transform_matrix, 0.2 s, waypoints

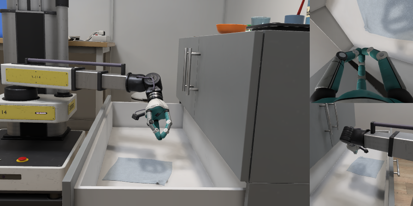R 438 615 445, 76 8 -64, -41 83 -37, 0, tips 0 -6 147, 7 4 146, -6 5 146. Camera 1516 519 765, -98 7 -19, 6 100 4
matrix: -0.505 -0.407 0.762 0.438 -0.546 0.834 0.083 0.615 -0.669 -0.374 -0.643 0.445; gripper: 0.000; thumb: 0.000 -0.006 0.147; index: 0.007 0.004 0.146; middle: -0.006 0.005 0.146

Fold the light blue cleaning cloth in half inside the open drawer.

matrix: -0.561 -0.419 0.714 0.449 -0.556 0.830 0.051 0.611 -0.614 -0.368 -0.698 0.431; gripper: 0.002; thumb: 0.000 -0.010 0.146; index: 0.010 0.007 0.146; middle: -0.009 0.006 0.146
